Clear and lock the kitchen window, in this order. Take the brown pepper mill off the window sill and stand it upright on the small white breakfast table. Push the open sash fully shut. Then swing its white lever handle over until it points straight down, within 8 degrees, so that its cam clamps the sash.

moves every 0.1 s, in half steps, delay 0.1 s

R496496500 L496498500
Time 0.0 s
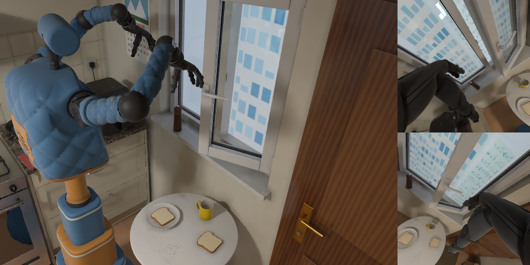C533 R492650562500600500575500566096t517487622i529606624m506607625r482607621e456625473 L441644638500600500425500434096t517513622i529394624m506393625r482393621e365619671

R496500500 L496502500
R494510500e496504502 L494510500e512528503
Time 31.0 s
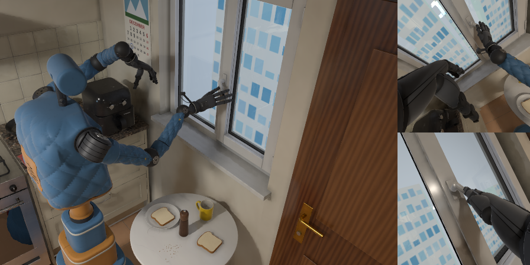C533 R529711664541519589587461468027t558603574i533642597m506651603r478643598e451748572 L441685637500600500425500434096t517513622i529394623m506393625r482393621e375673672

R458498551528492528500m500499502e488486525
R460492551528492528500m500500501e490482525
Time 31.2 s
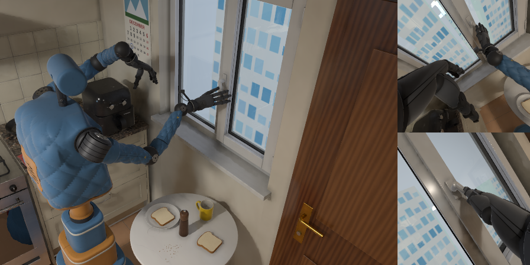C533 R527710666540513591589473464027t558603574i533642597m506651603r478643598e450747574 L441685637500600500425500434096t517513622i529394623m506393625r482393621e375673673

R460488551528492528500m500499501e490480523
R461486549528492526500r501489511e495478522
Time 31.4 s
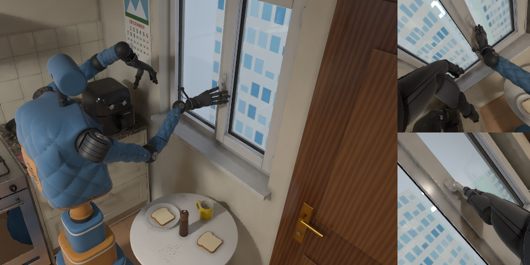C533 R525708668540508592591485462028t558603574i533642597m506654601r478642599e449745576 L441685637500600500425500434096t517513622i529394623m506393625r482393621e375674673

R461482549528490524500m500497503e497478520
R463482546525490522500i500497503m500498502r501491509e501478516
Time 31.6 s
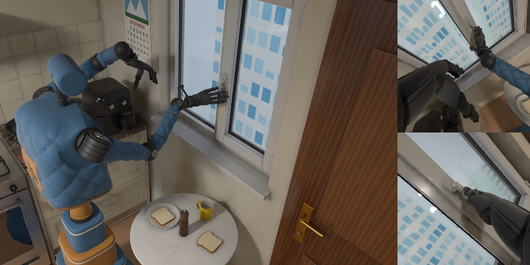C533 R524706670540502592592496461028t558603574i533641598m506653601r478642600e449744578 L441685637500600500425500434096t517513622i529394623m506393625r482393621e375673673

R465482544521490517500m500497503r501491509e505478510
R469484540517490513500i500498503m500498502e507480509
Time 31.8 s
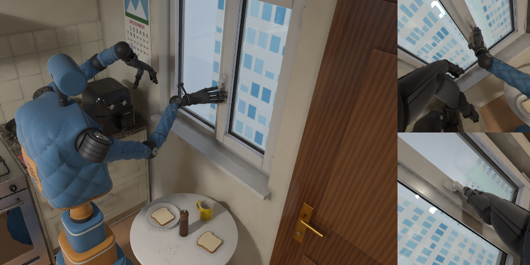C533 R523705671540499592592504460028t558603574i533641598m506654601r478643599e450742578 L441685637500600500425500434096t517513622i529394623m506393625r482393621e375673673

R467484540515490511500m500496503r501491509e503484508
R465488542514488507500i500499502m500498502r501491509e499488510
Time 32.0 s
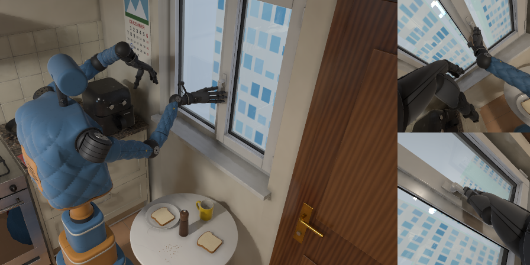C533 R523704671541497591591509460029t558603574i533643597m506654601r478644597e451741578 L442685636500600500425500434096t517513622i529394623m506393625r482393621e375674673

R465490542i500498502m500496503
R465492542508488503500m500497502
